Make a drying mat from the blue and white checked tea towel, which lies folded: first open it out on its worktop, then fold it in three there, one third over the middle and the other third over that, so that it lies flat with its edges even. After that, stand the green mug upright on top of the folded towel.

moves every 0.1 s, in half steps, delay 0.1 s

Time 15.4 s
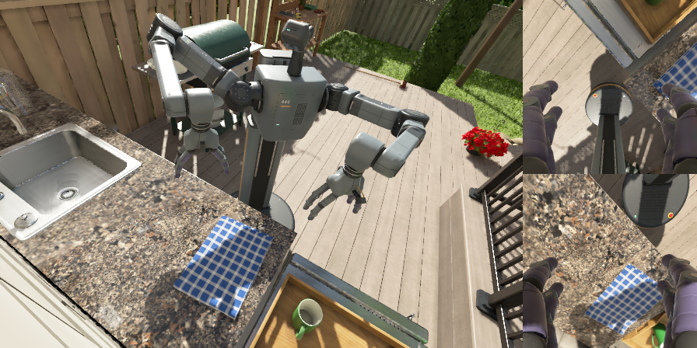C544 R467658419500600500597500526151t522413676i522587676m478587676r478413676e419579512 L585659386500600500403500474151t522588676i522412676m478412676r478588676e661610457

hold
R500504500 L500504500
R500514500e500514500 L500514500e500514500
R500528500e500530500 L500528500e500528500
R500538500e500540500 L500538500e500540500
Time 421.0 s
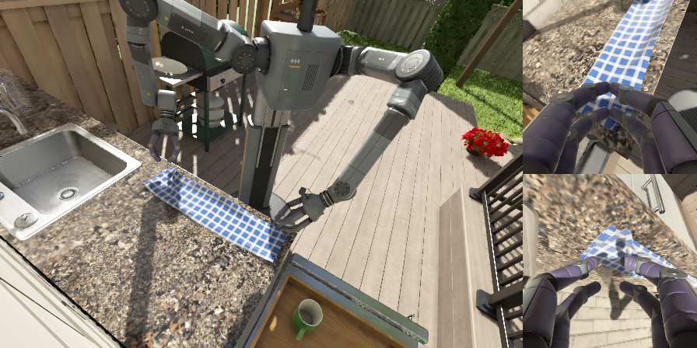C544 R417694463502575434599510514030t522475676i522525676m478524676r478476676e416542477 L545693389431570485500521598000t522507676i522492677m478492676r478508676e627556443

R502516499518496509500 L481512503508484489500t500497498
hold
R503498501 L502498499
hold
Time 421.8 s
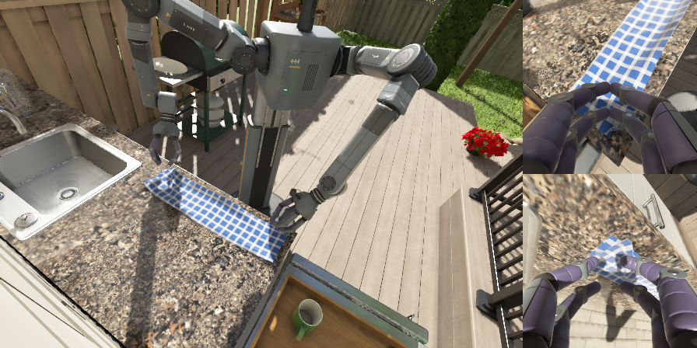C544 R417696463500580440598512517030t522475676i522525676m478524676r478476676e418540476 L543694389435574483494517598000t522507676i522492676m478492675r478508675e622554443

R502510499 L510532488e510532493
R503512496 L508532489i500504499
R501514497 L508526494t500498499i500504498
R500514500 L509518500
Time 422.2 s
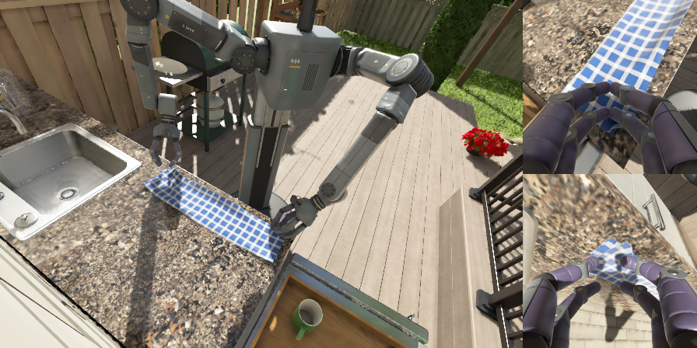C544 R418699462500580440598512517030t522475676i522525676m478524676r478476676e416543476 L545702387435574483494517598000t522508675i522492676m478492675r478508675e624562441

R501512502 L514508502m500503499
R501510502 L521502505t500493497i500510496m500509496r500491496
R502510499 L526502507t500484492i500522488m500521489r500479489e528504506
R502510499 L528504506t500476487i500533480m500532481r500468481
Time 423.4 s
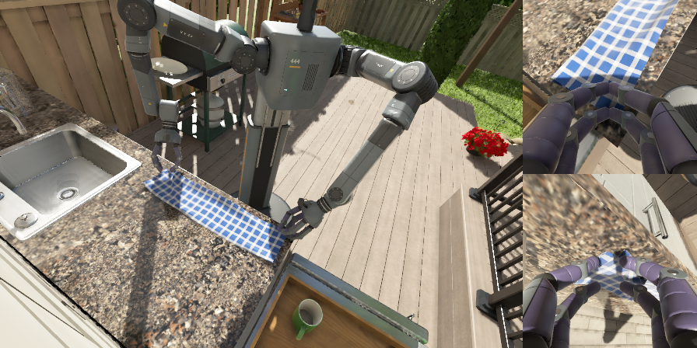C544 R418706462500580440598512517029t522475676i522523675m478524676r478476676e413550476 L553706390435574483494518598000t522505675i522492675m478493675r478506674e631565442

Lt500477487
Ri500503502
Ri500504502
R496506500
R494506501i500504503
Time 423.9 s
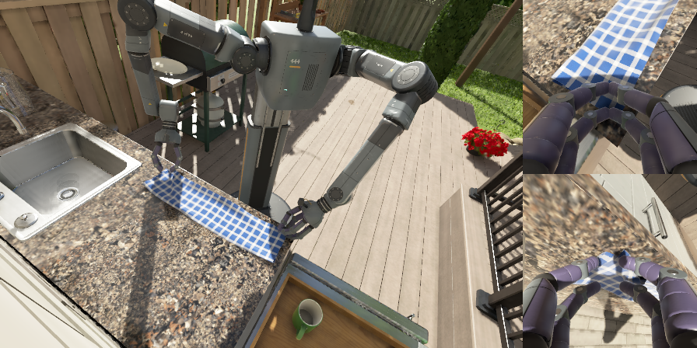C544 R418706462500580440598512517028t522475676i522523675m478524676r478476676e413550476 L553706390435574483494518598000t522505675i522492676m478493675r478506674e631565442

R490504503i500505503
R486504503
R484506504
R485506506
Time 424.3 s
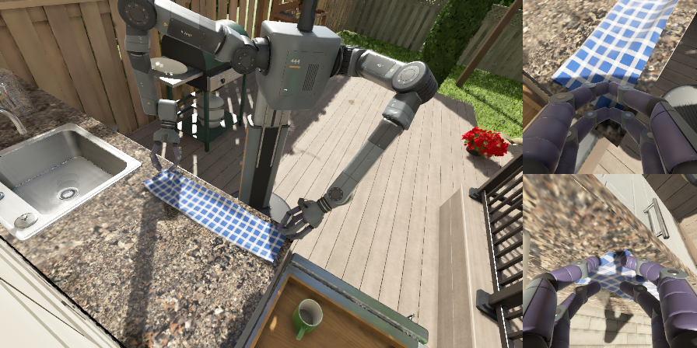C544 R416705462501580440598511516031t522475676i522526676m478524676r478476676e413550476 L553706390435574483494518598000t522505675i522492676m478493675r478506674e631565442

R487508505
R488508504
Ri500501501
R494508501
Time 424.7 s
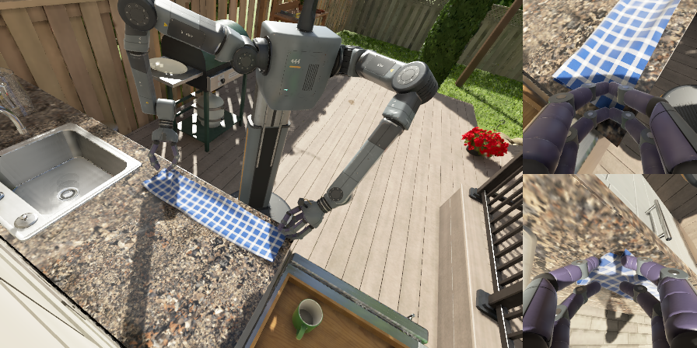C544 R415705463501580440598511516032t522475676i522526676m478524676r478476676e413550475 L553706390435574483494518598000t522505675i522492676m478493675r478506674e631565442

Ri500500501
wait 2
Ri500499500
R494502501 L500500500
R494492501 L500490500
R502472495504504500500t500492500i500509500m500509500r500491500 L506468499498500505500
R514448488513512498500t500484500i500517500m500517500r500483500 L515440499497500515500
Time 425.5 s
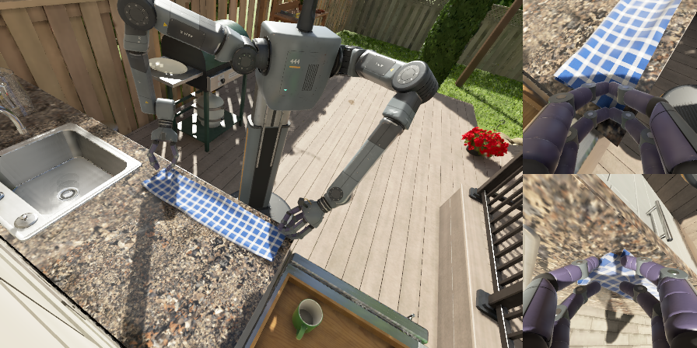C544 R414705463500581441598512516031t522475676i522525676m478524676r478476676e414549475 L553705390435574483494517598000t522505675i522492676m478493675r478506675e631565442

R536444482520518494500t500477500i500523500m500523500r500477500 L533430503495500521500t500482489i500530483m500526485r500474485
R555462476523520493500t500479500i500521500m500522500r500478500 L556442509495500521500t500502497i500507494m500504496r500497496e595498545
R565482473525520492500 L568452510495500521500t500525501i500479500m500477501r500524501
R569494471525520492500 L571458511496500518500t500531501i500473501m500468502r500528502
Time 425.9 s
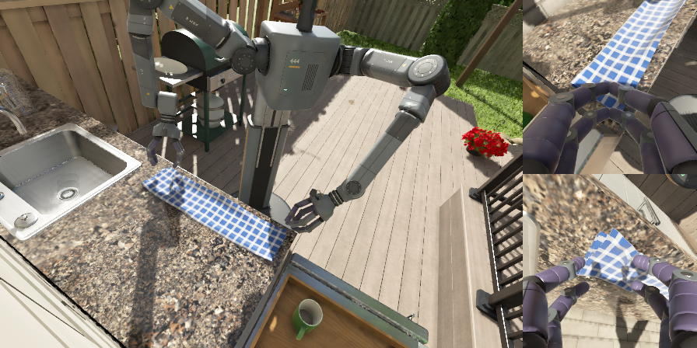C544 R420695460497588452600507505077t522451676i522548677m478547676r478453676e423533474 L560692390427565480491520598000t522507675i522493675m478493674r478507674e648561450

R568498470525520492500 L571458511497502515500t500526501i500470502m500471502r500529502
R566498471525522492500 L572460513497502515500t500513500
R569496471525522492500 L574460513498500517500r500508500
R573496471524520490500 L577460514498500517500
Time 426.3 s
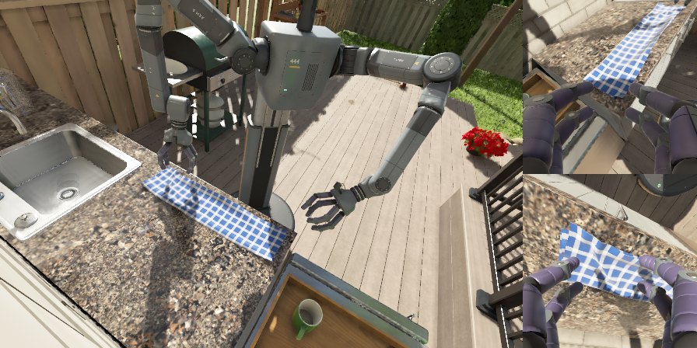C544 R437694454496596473599500487089t522446676i522554676m478554676r478446676e431525470 L577681393418553478488522597058t522539676i522462676m478461676r478538676e667560464

R573498471524520490500 L561472509497502513500
R569498471525520492500 L526488502
R566500471525522492500 L502498499
R565500469524522490500
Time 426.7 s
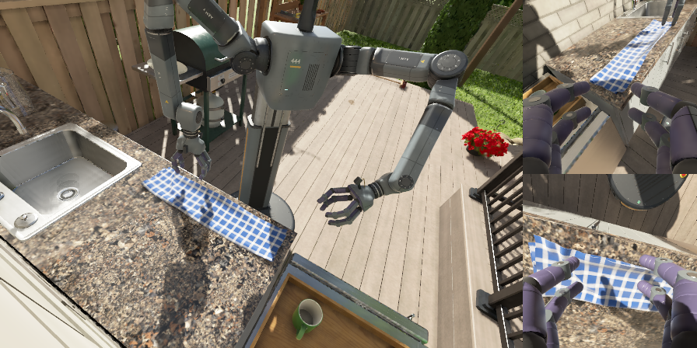C544 R452694449499600490596498473089t522446676i522554676m478554676r478446676e438523459 L588675395415547477487523596060t522540676i522461676m478460676r478539676e672560470

R568498470524520490500
R569496473524520490500
R568502474520520492500e519516463
R560512472517516494500e501528468
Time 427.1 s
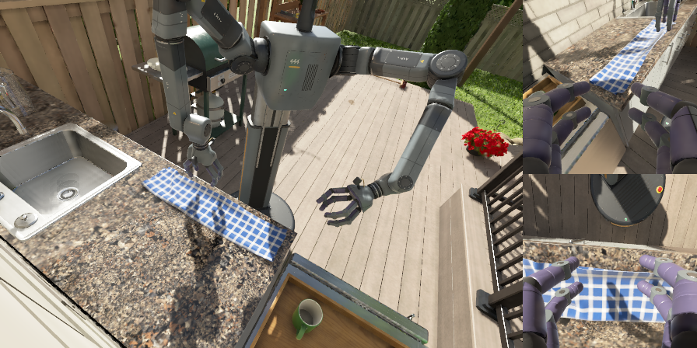C544 R469694443507599512589499455089t522446676i522554676m478554676r478446676e451523444 L587675395415547478487523597060t522540676i522461676m478460676r478539676e672560470

R546526472511510495500e493540465
R535538475e492548462
R522542482e492546466
R509534486e491538478
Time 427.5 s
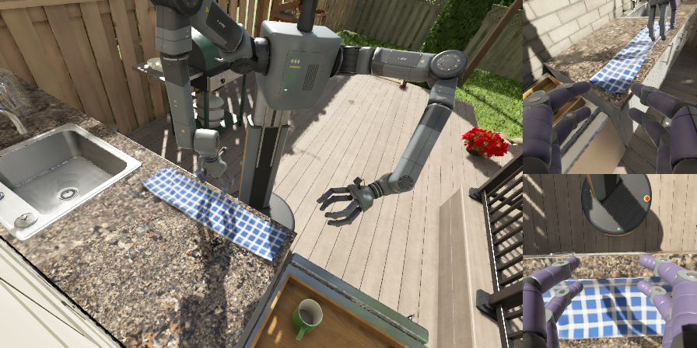C544 R478699438510598518586501450089t522446676i522554676m478554676r478446676e451530437 L587675395415547478487523597060t522540676i522461676m478460676r478539676e672560470

R499526489
R495524491
R495522494500500500500
R495516494m500501500
